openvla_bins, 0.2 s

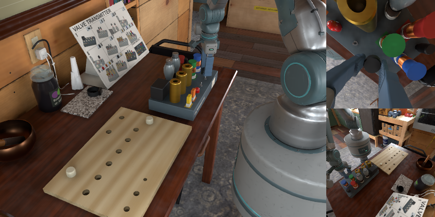R 182 -176 1254, -1 76 65, -10 -65 76, 39. Camera 696, 0 -80 -59

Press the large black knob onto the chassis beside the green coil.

127 129 127 128 128 128 84
